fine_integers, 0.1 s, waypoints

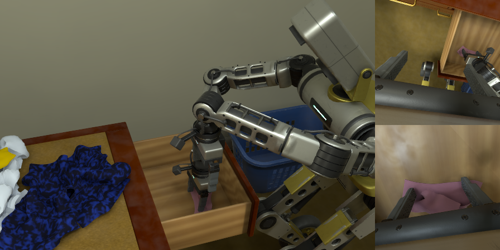R 446 -124 566, 11 2 -99, 6 -100 -1, 88. L 518 116 940, 0 0 -100, 0 -100 0, 110. Camera 853 943 1802, -25 -74 -62, -95 31 3
44641,-12359,56603,-31222,-958,-1749,8830,51802,11560,93986,-31413,-11,-11,11000

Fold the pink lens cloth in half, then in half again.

44542,-11959,56302,-31185,-980,-1639,9530,51827,11523,94023,-31409,-10,-4,11000
